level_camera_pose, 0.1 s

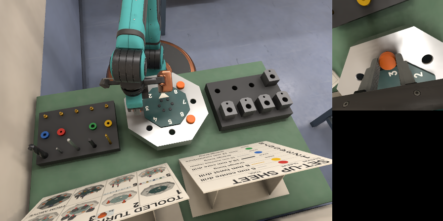R -86 675 371, 0 100 0, -13 0 99, 31. Camera 777, 2 88 47, 100 -3 0
R478669343500600500487500599031

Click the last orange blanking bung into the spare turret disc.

R478672343500600500487500599001
